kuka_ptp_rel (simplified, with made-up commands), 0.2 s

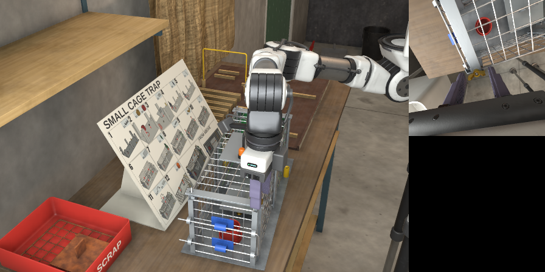R joints -32 104 -82 73 -79 101 -72, 453 560 181, 0 0 -100, -3 -100 0, 43. Torso joints 577. Base. Camera 265 1237 732, 35 -78 -51, -92 -40 -2

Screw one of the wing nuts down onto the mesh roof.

PTP_REL {A1 0.01, A2 -0.07, A3 0.19, A4 0.10, A5 -0.09, A6 0.14, A7 -4.45}
